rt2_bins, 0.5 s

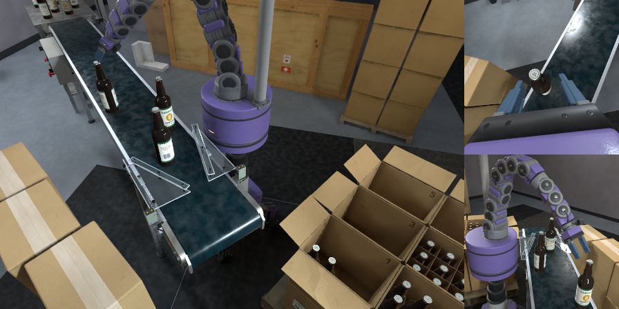R 465 -447 1283, 40 -53 -74, -80 -60 0, 68. Base. Camera 693 988 1875, -41 -60 -69, -83 56 0

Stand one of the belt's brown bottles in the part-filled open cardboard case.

0 143 127 109 128 128 128 71 128 128 128
